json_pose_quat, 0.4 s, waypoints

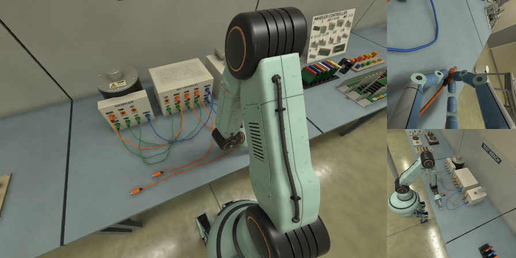R 280 -240 45, 4 -81 -58, -85 -33 41, 11, tips 0 -16 146, 7 4 143, -13 9 146. Base. Head -22 55. Camera 39 183 669, 53 -22 -82, -38 -93 0
{"arm": {"position": [0.280, -0.240, 0.045], "rotation": [0.393, 0.779, -0.427, 0.238], "gripper": 0.011, "thumb": [0.000, -0.016, 0.146], "index": [0.007, 0.004, 0.143], "middle": [-0.013, 0.009, 0.146]}, "base": [0.000, 0.000, 0.000], "head": [-0.385, 0.961]}

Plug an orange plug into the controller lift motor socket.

{"arm": {"position": [0.317, -0.217, 0.092], "rotation": [0.371, 0.812, -0.362, 0.268], "gripper": 0.000, "thumb": [0.000, -0.014, 0.145], "index": [0.011, 0.007, 0.144], "middle": [-0.011, 0.005, 0.144]}}
